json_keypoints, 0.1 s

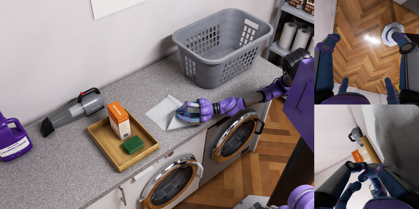R 552 -379 83, 96 -23 -17, 17 93 -32, 1, tips 0 -10 179, -19 0 147, 0 11 179, -34 0 132. L 444 406 257, 0 0 -100, 0 -100 0, 195, tips 0 110 179, 110 0 179, 0 -110 179, -110 0 179. Camera 886 667 1266, -14 -69 -71, -97 23 -3
{"right": {"points": [437.1, -351.9, 103.0, 550.4, -389.3, 86.6, 554.0, -369.4, 79.8], "thumb": [0.0, -10.3, 178.7], "index": [-18.8, -0.2, 147.0], "middle": [0.2, 10.5, 179.3], "ring": [-34.2, 0.1, 132.2]}, "left": {"points": [444.0, 405.7, 376.7, 444.0, 297.9, 256.7, 444.0, 513.3, 256.7], "thumb": [0.0, 109.8, 178.8], "index": [109.9, 0.0, 178.8], "middle": [0.0, -109.9, 178.8], "ring": [-109.9, 0.0, 178.8]}}

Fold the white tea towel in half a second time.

{"right": {"points": [437.1, -353.8, 102.6, 550.3, -391.6, 86.4, 553.9, -372.7, 80.1], "thumb": [0.0, -9.7, 178.4], "index": [-18.5, -0.2, 147.3], "middle": [0.0, 10.0, 178.2], "ring": [-34.0, 0.1, 132.7]}, "left": {"points": [444.1, 405.5, 376.7, 444.1, 297.8, 256.7, 444.1, 513.2, 256.7]}}
